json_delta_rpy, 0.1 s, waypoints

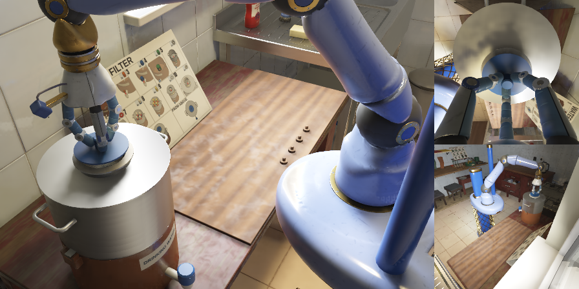R 413 388 353, 0 0 -100, 94 -34 0, 16, tips 0 -15 146, 14 9 147, -15 8 147. Base. Camera -148 672 805, 54 -57 -62, -73 -68 -1

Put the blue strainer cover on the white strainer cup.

{"arm": {"position": {"x": -0.9, "y": -0.3, "z": -1.8}, "rotation": {"roll": 0.3, "pitch": 0.3, "yaw": 0.0}, "grip": 0.01, "thumb": {"thumb_x": 0.0, "thumb_y": 8.5, "thumb_z": -3.9}, "index": {"index_x": -13.6, "index_y": -6.3, "index_z": -7.0}, "middle": {"middle_x": 13.0, "middle_y": -6.1, "middle_z": -6.3}}, "base": {"forward": 0.1, "left": -0.2, "turn_left": 0.0}}
